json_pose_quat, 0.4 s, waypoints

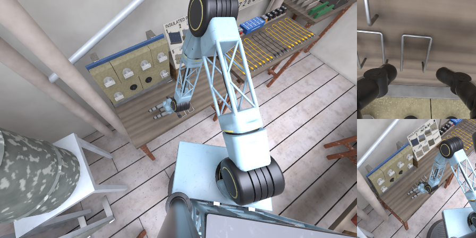R 530 376 66, 39 42 -82, -71 70 2, 54, tips 0 -39 176, 30 122 159, 0 38 178, -30 125 157. Base. Camera 0 212 1016, 41 6 -91, 14 -99 0
{"arm": {"position": [0.530, 0.376, 0.066], "rotation": [0.276, -0.365, 0.880, 0.126], "gripper": 0.054, "thumb": [0.000, -0.039, 0.176], "index": [0.030, 0.122, 0.159], "middle": [0.000, 0.038, 0.178], "ring": [-0.030, 0.125, 0.157]}, "base": [0.000, 0.000, 0.000]}

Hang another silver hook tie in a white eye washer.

{"arm": {"position": [0.547, 0.389, 0.043], "thumb": [0.000, -0.040, 0.176], "index": [0.030, 0.125, 0.156]}}
